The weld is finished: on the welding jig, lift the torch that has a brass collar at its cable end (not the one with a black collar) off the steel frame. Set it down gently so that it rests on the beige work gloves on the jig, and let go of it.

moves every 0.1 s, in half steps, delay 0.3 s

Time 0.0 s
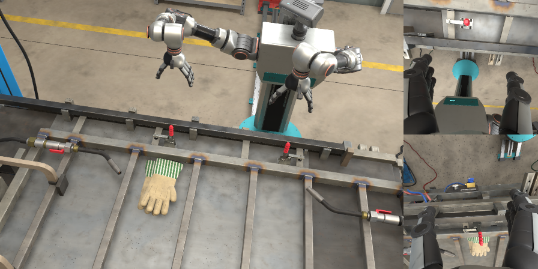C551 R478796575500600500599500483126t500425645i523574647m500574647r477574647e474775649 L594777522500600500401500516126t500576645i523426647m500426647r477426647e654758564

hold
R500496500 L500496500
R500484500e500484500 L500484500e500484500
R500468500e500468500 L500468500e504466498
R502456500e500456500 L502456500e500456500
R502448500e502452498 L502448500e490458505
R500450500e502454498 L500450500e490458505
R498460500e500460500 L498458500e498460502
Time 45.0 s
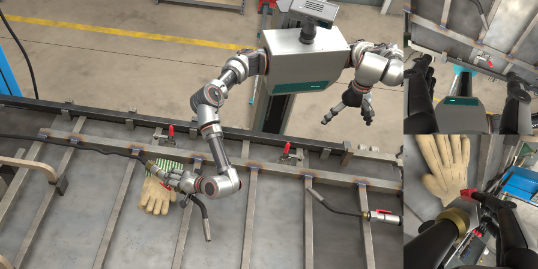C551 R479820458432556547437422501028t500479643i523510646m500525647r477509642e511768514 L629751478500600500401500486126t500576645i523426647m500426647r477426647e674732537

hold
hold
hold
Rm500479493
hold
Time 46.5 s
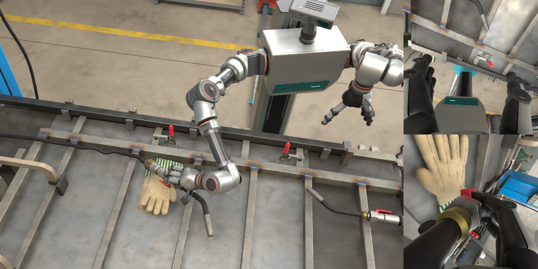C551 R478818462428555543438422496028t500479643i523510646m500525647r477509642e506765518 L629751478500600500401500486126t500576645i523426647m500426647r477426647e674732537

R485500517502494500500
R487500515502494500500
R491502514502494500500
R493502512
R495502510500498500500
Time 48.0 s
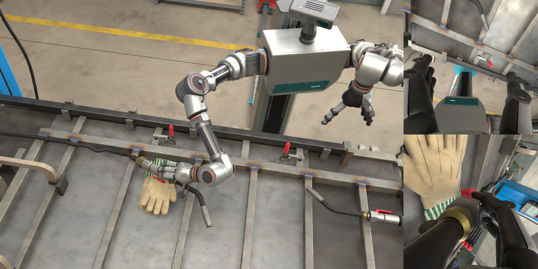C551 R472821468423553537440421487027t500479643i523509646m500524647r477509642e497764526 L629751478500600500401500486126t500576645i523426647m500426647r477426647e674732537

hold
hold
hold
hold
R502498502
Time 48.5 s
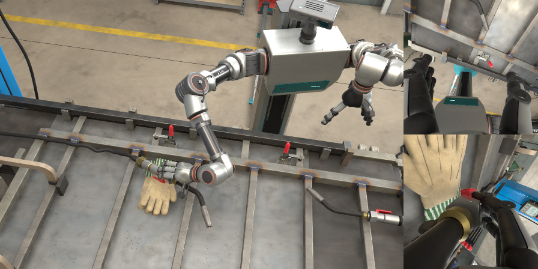C551 R472821468423553537440421487027t500479643i523509646m500524647r477509642e497764526 L629751478500600500401500486126t500576645i523426647m500426647r477426647e674732537

R502500502
R502504502
R502506502
R500508502
R500508502
R500508502
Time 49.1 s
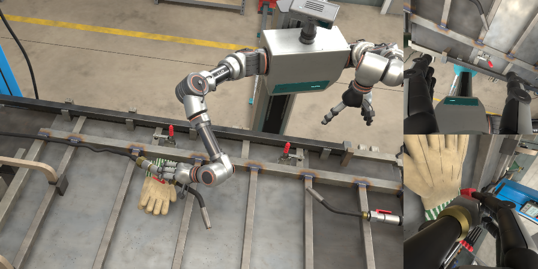C551 R472823468423552537440421486028t500479643i523509646m500524647r477509642e497765526 L629751478500600500401500486126t500576645i523426647m500426647r477426647e674732537

R502510500
R502510500t500521491i500487493m500478492
R504510500
R502510500
R502508500e502498498
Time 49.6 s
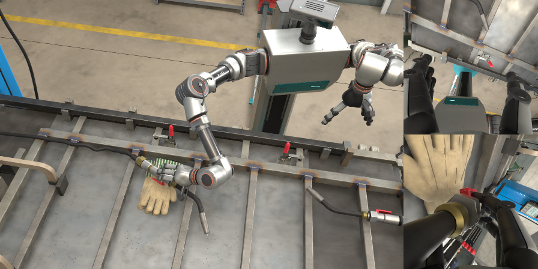C551 R471827468423551537440421486028t500479643i523509646m500525646r477509642e497767525 L629751478500600500401500486126t500576645i523426647m500426647r477426647e674732537

R502506500
R502504500
R502504502
R504504502
R504504500
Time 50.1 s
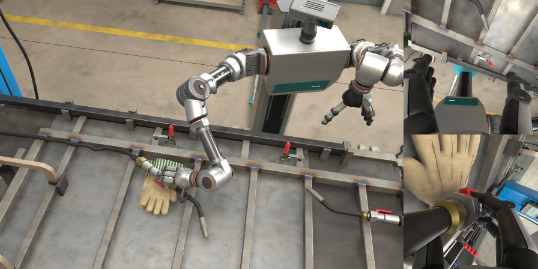C551 R471830468422551537441421485029t500479643i523509646m500526646r477509642e498768524 L629751478500600500401500486126t500576645i523426647m500426647r477426647e674732537

R502502500
R502500500
hold
hold
hold
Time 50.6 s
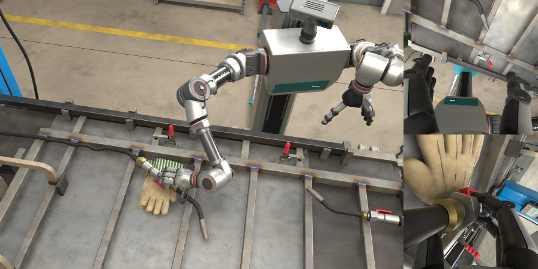C551 R472831468422551537441421485029t500479643i523509646m500526646r477509642e498768523 L629751478500600500401500486126t500576645i523426647m500426647r477426647e674732537

R502500502494504498500
R502502502492504500500e490508505
R502502502490504499500
R502502500490504499500e490512507
R502502502492502502500
R502502502492502500500
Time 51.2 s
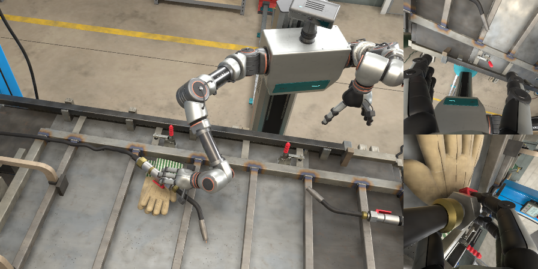C551 R472832468421550536443419488030t500479643i523508646m500526646r477509642e497769524 L629751478500600500401500486126t500576645i523426647m500426647r477426647e675731537

R502500500490504499500
R502500502
R502502502492502498500
hold
hold
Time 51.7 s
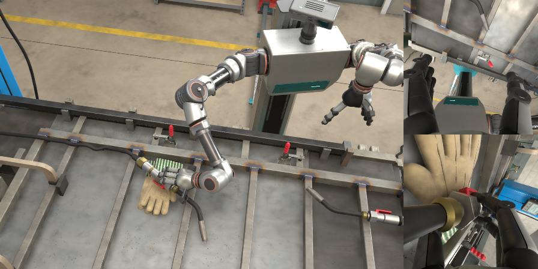C551 R472832468419548534446416491030t500479643i523508646m500527645r477509642e496771524 L629751478500600500401500486126t500576645i523426647m500426647r477426647e674732537

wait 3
R500502500t500511496i500493497m500488498
R500502502t500499500i500500499m500499500
R502500502i500501500m500501500r500501500
R502498504t500499500i500502500m500501500r500502500
R502496504i500501500m500499500r500501500
R504494506t500500499i500501500m500499500r500502500
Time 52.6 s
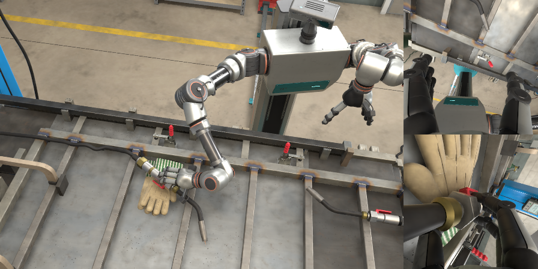C551 R472833468419549533446416492034t500477644i523509646m500529646r477509642e496771525 L629751478500600500401500486126t500576645i523426647m500426647r477426647e674732537

R506492506t500495500i500508500m500504500r500508501
R506490504t500491500i500516500m500508500r500515503
R506488504t500493500i500519500m500506500r500513503
R506490504t500489500i500524500m500508501r500515503
R502492502500502500500t500492501i500513501m500505501r500510502
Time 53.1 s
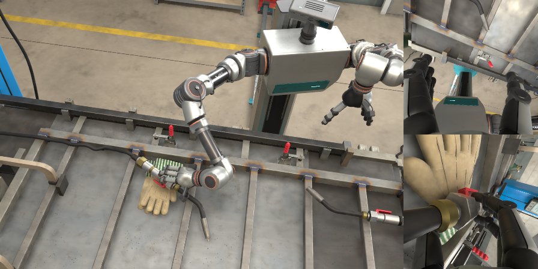C551 R473831469420550533445417493046t500470644i523518646m500534646r477519644e495771526 L629751478500600500401500486126t500576645i523426647m500426647r477426647e674732537

R502492502t500494501i500508501m500505501r500510502
R502488502i500504501m500504500r500508501
R502482502t500499500i500502500m500502500
R502478502i500502500m500500499r500504500
R502476502m500498500e500484504
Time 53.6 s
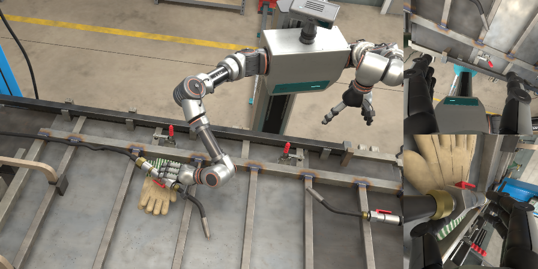C551 R474828470420550534445417494062t500462645i523536647m500541647r477534647e494770527 L629751478500600500401500486126t500576645i523426647m500426647r477426647e674732537

R500476500500498498500m500497500
R500482500500494496500m500497500
R498486500500490492500
R498486502501488488500m500498500
R498484504501484484500
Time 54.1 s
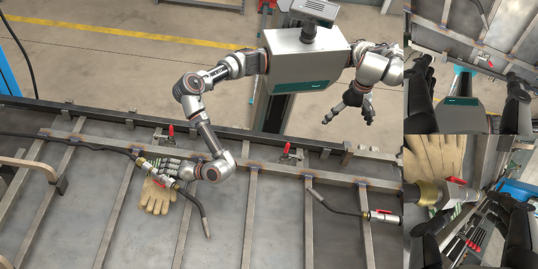C551 R474823470420551532444418493060t500461645i523537647m500539646r477537647e493766529 L629751478500600500401500486126t500576645i523426647m500426647r477426647e675732537

R498484504501480482500
R496484504499480480500
R494484504501480480500
R492488504501478478500
R492490506499476476500
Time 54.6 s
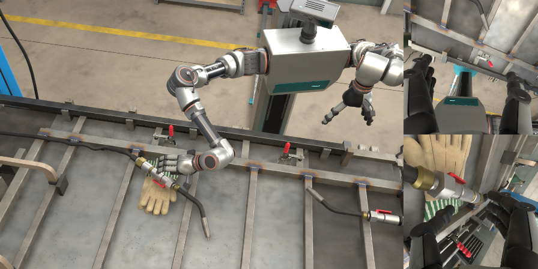C551 R474819471425563519434427483058t500461645i523537647m500537646r477537647e486765538 L629751479500600500401500486126t500576645i523426647m500426647r477426647e675732537

R492490506499474476500e465524546
R490492505501474478500
R490496505501476478500
R490498503501476476500
R490502503501476476500
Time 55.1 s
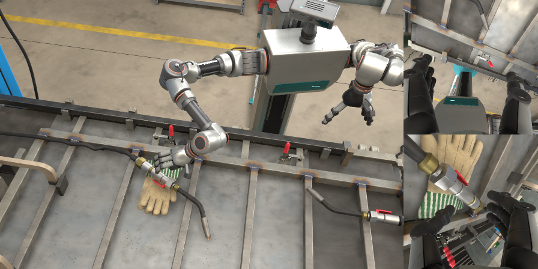C551 R471816472439580502425444464058t500461645i523537647m500537646r477537647e477769550 L629751479500600500401500486126t500576645i523426647m500426647r477426647e674733537

R492502504499476476500
R492504506499476476500
R492506506501476478500
R494508502501478480500
R494508500499480480500
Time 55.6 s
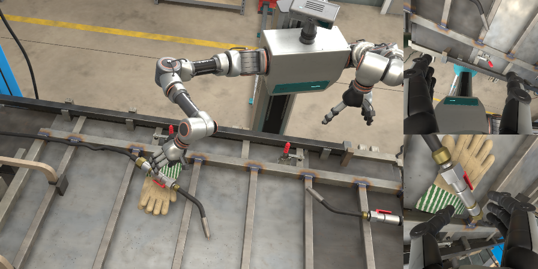C551 R470817473458590491425460448058t500461645i523537647m500537646r477537647e471775560 L629751479500600500401500486126t500576645i523426647m500426647r477426647e674732537

R494508502499480480500
R496508502501482482500
R498508502501484486500
R498508500501486488500
R498506500501490490500
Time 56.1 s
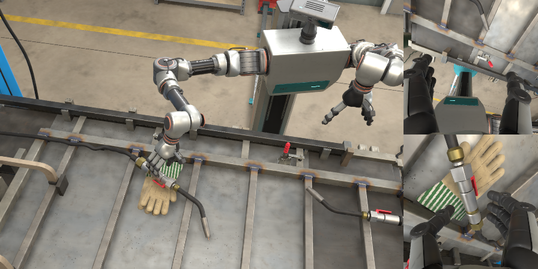C551 R469819473479597485431475432058t500461645i523537647m500537646r477537647e469779565 L629751479500600500401500486126t500576645i523426647m500426647r477426647e674732537

hold
hold
hold
R500508500498498500500t500501500i500499500m500499500r500499500
R498516500498496502500i500499500m500500501r500499500
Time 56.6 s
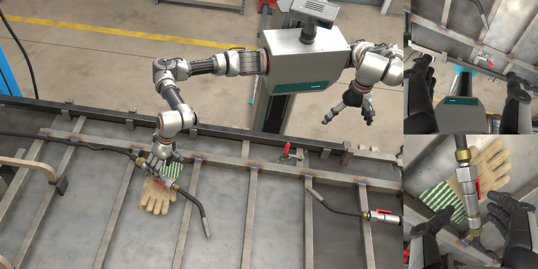C551 R469820473486598484434479428058t500461645i523537647m500537646r477537647e468780566 L629751479500600500401500486126t500576645i523426647m500426647r477426647e674732537

R498520500498496502500t500504500i500498500m500498500r500498500
R498522498496494502500t500502500i500498500m500498500r500498500
R498522498496494504500t500504500i500498500r500498500
R498522498498494504500t500509498i500495499m500495499r500495499
R498520496498496502500t500502500i500499500m500499500r500499500
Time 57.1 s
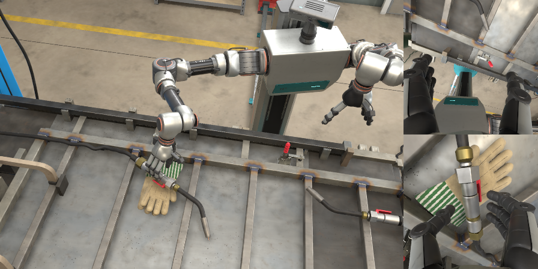C551 R468824473485597481437476426055t500463645i523536647m500536647r477535647e468782568 L629751478500600500401500486126t500576645i523426647m500426647r477426647e674732537

R498518498t500499500i500499500m500499500
R498516498
R498514498
R498510498
R498508498
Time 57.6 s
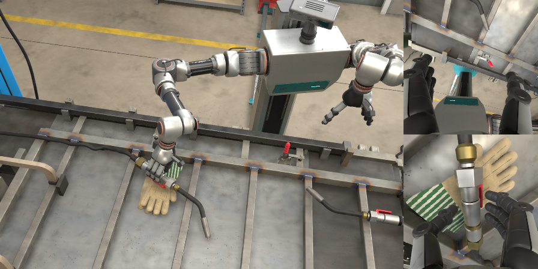C551 R468830472484597480440474425050t500466645i523533646m500533646r477533647e467784569 L629751479500600500401500486126t500576645i523426647m500426647r477426647e674732537

R498506498
hold
hold
R500500500
hold
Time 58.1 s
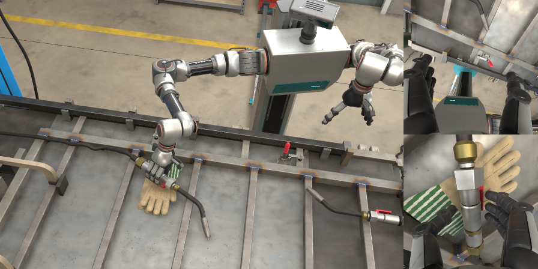C551 R467832472484597480440474425051t500465645i523533646m500533646r477533647e467784569 L629751479500600500401500486126t500576645i523426647m500426647r477426647e674732537

hold
Rt500502500i500499500m500499500r500499500
R500498500t500507499i500497500m500497500r500496500
Rt500505500i500495500m500495500r500495500
Rt500505500r500495500
Rt500504501i500495500m500495500r500495500
Rt500504500i500495500m500495500r500495500
Rt500504500i500495500m500495500r500495500
Rt500505500i500495500m500495500r500495500
Ri500495500m500495500r500495500
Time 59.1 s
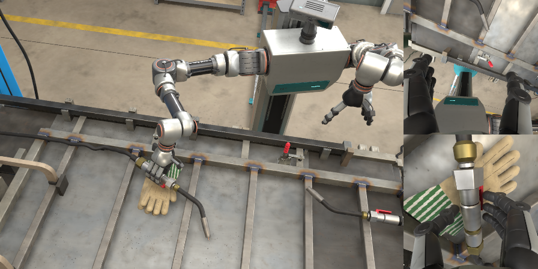C551 R467831472484597480440474425039t500471645i523528646m500528646r477528647e467784569 L629751479500600500401500486126t500576645i523426647m500426647r477426647e674732537

Rt500501500i500495500m500495500r500499500
Rt500499500i500495500m500501500
Rt500506498i500498499m500497499r500496499
Rt500518494i500493497m500491497r500490497
Rt500529488i500487495m500485495r500484495
Rt500530487i500485495m500483495r500483495
Rr500483494
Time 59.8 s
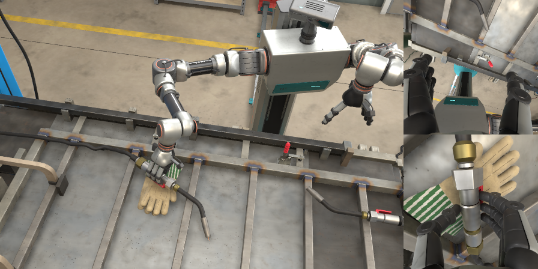C551 R467832472484597480440474425028t500477644i523521646m500523646r477523646e467784568 L629751478500600500401500486126t500576645i523426647m500426647r477426647e674732537

Ri500485495m500483495
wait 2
R502498500
R502496500
R502492500
R502490500
R502486500
R504484500
R504482500
R504482500
R504480500
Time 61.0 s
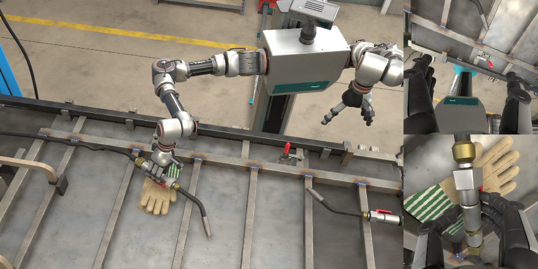C551 R467831472484597480440474424028t500477644i523520646m500523647r477523647e468784568 L629751478500600500401500486126t500576645i523426647m500426647r477426647e674732537

hold
hold
hold
hold
R506488502496500498500
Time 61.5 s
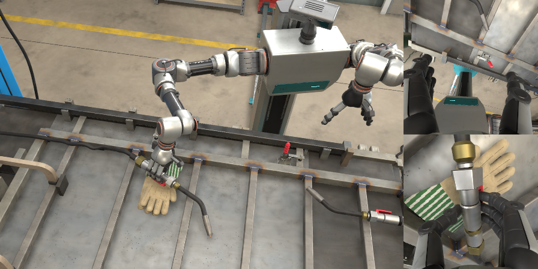C551 R467828472484597480440474424028t500477644i523520646m500523647r477523647e468783568 L629751478500600500401500486126t500576645i523426647m500426647r477426647e674732537

R508482502494502496500
R510480503494502496500
R510482503494502498500
R512482503494502498500
R514484503494504496500
R516484503494504496500
R516486501494502498500
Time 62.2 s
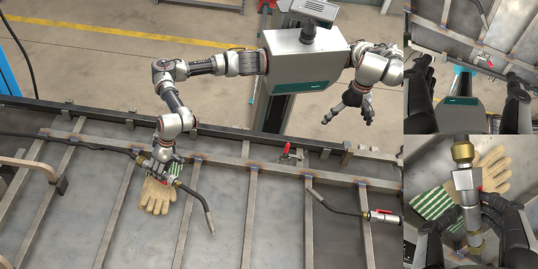C551 R469825472487596475440472425028t500477644i523520646m500523647r477523647e467785570 L629751478500600500401500486126t500576645i523426647m500426647r477426647e674732537

R520488501496502498500
R522488499496504498500i500487496m500483494r500480494
R526490500
R530490500
R532490498498504500500
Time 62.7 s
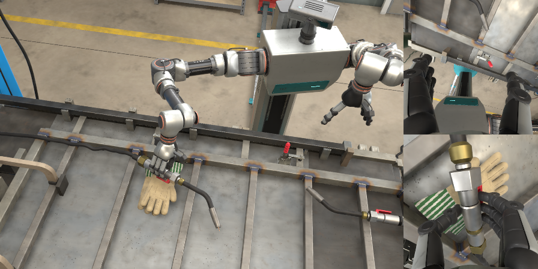C551 R473824472489595471439471426028t500477644i523519646m500523647r477524647e467786572 L629751478500600500401500486126t500576645i523426647m500426647r477426647e674732537

R536492496
R540492496498504498500
R542492496
R542492496
R542492496496504500500
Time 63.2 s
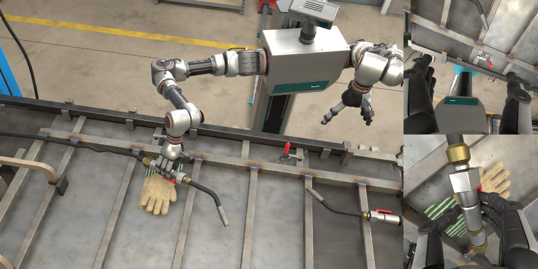C551 R480824471489595470438470427029t500477644i523519646m500523647r477525647e467784570 L629751478500600500401500486126t500576645i523426647m500426647r477426647e674732537

R542492496
R540492498i500489496r500478492
R536492498
R532492498498506498500
R526492498
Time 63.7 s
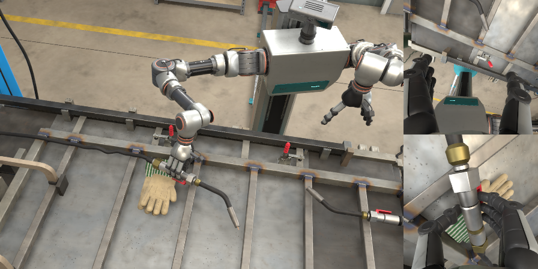C551 R488823470488594469438469428029t500477644i523519646m500523647r477525648e468783567 L629751478500600500401500486126t500576645i523426647m500426647r477426647e674732537

R520490495498508500500
R516490493498510500500
R515492491498514500500e507482486
R509494488498516500500
R507492488498518500500
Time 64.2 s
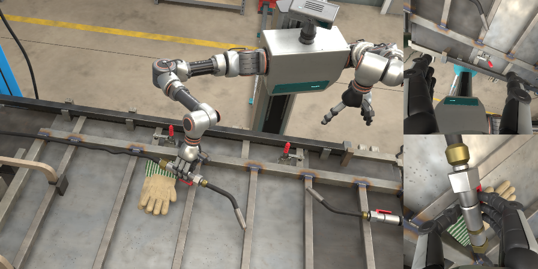C551 R494823468487594469436468430029t500477644i523518646m500523647r477525647e469781565 L629751478500600500401500486126t500576645i523426647m500426647r477426647e674732537

R506492494
hold
hold
hold
R514492499
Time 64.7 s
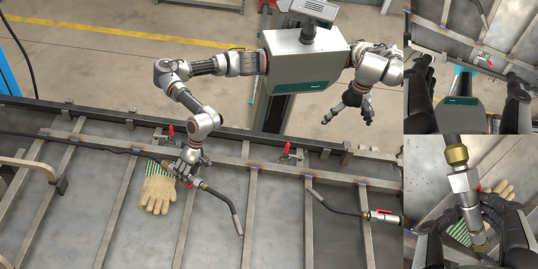C551 R494823466484594470431467436029t500477644i523518646m500523647r477526647e470778562 L629751478500600500401500486126t500576645i523426647m500426647r477426647e674732537

R522492497
R526490498
R526488500
R526490502
R526490502
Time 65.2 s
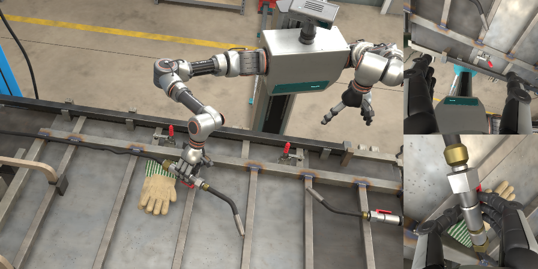C551 R497823466484594469431467436029t500477644i523518646m500523647r477526648e470777561 L629751478500600500401500486126t500576645i523426647m500426647r477426647e674733537

R526490500i500491497r500476491
R524492501
R520492501
R516492503
R514492503498506498500
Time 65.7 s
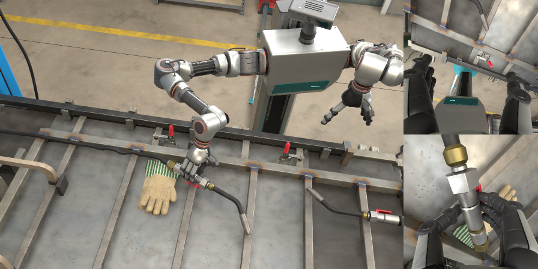C551 R501823466484594469431467436029t500477644i523518646m500523647r477526648e471776559 L629751478500600500401500486126t500576645i523426647m500426647r477426647e674732537

R510492503500508498500
R504492502500510498500
R498492498502514496500
R494490494502518494500
R490490491502522494500
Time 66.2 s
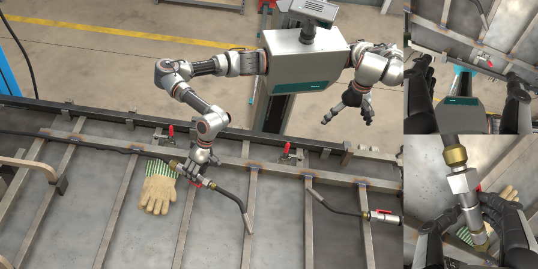C551 R502823466483594470429468438029t500477644i523518646m500523647r477526648e471776559 L629751478500600500401500486126t500576645i523426647m500426647r477426647e674732537

R486492491502524494500
R487492489500524496500
R487492487500522498500
R487492487498522500500
R485492489498522502500
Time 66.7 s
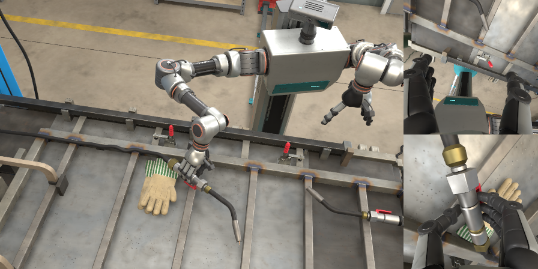C551 R498823464483595475419472448029t500477644i523518646m500523647r477526648e473775557 L629751478500600500401500486126t500576645i523426647m500426647r477426647e674732537

R483492489498522502500
R481494489498524502500
R479494489498524502500
R477494491496522504500e505490490
R476494493496522506500 Le506496498
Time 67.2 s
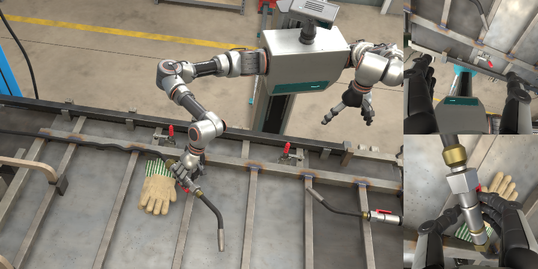C551 R492823460478595478412471462029t500477644i523518646m500523647r477527648e474773554 L629751478500600500401500486126t500576645i523426647m500426647r477426647e674732537

R476494493498524506500
R476496495498522504500
R478496495498520504500
R478496495498520506500
R478494495498520506500
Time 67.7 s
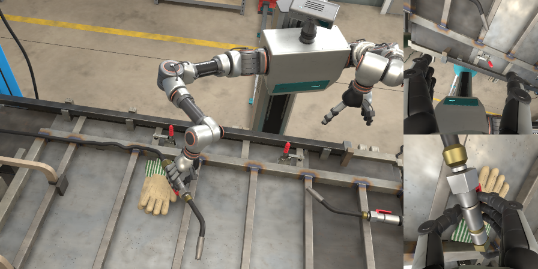C551 R484823458470593481408466478029t500477644i523518646m500523647r477526647e475772551 L629751478500600500401500486126t500576645i523426647m500426647r477426647e675732536

R480494497498518506500
R480496497498518508500
R480498497497518510500
R482500499497516510500
R484500499498516508500t500528488i500492498r500475491
